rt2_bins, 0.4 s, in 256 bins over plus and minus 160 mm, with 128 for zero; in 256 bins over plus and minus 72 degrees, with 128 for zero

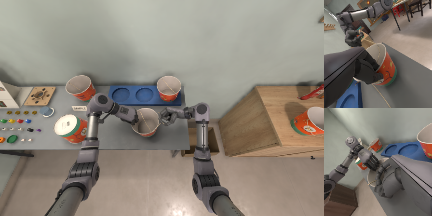R 455 7 987, -63 70 -34, 78 61 -17, 0, tips 14 41 108, 21 49 109, 5 45 65, -12 42 57, -28 40 52. L 486 173 914, -2 -13 -99, 18 98 -13, 0, tips 15 -38 125, 21 -51 126, 5 -50 125, -11 -47 122, -29 -51 109. Base. Head 0 62. Camera 224 0 1596, 47 0 -88, 0 -100 0

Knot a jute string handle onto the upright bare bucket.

0 126 130 128 128 126 129 255 128 128 128 128 128 128 128 128 128 128 128 128 128 128 128 132 129 128 128 128 121 255 127 135 130 128 122 130 128 128 128 128 126 129 128 128 128 128 128 128 128 128
